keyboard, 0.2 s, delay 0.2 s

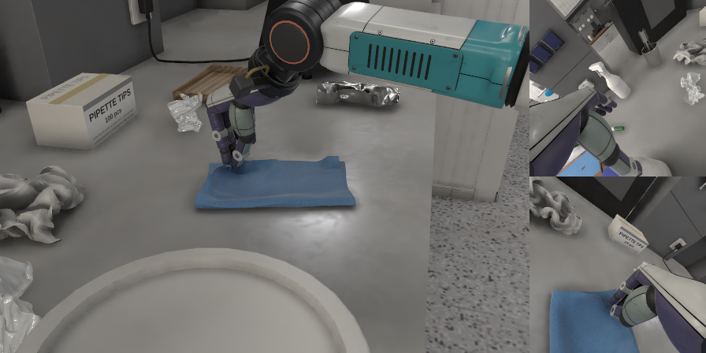R -50 296 595, -3 100 4, -71 -5 70, 0, tips 14 40 123, 22 51 120, 3 51 124, -13 51 120, -28 54 107. L -233 100 78, 0 100 0, 95 0 -32, 93, tips 15 10 122, 21 -103 119, 4 -105 123, -13 -106 119, -28 -102 98. Camera 326, -1 48 88, 100 2 0

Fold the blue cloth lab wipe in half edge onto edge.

R> f1 z32 thumb 0 1 0 ring 0 4 -1 little 1 2 0
